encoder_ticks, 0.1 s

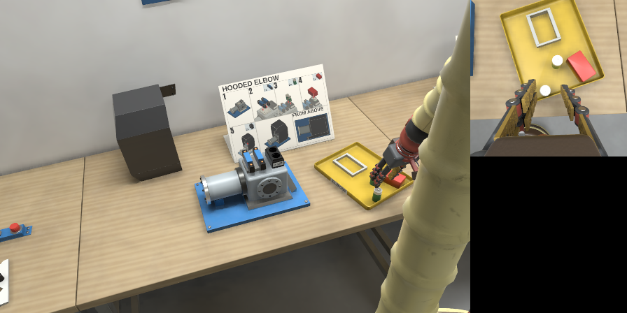R joints 5 21 50 75 33 17 -56, 699 -10 110, 34 13 -93, 35 -94 0, 46. Torso joints 379. Base. Camera -212 300 969, 76 13 -64, 10 -99 -9
2101,2289,2613,2905,2428,2237,1413,46,379,0,0,2048

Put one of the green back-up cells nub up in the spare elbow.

2098,2295,2623,2898,2439,2230,1405,46,379,0,0,2048
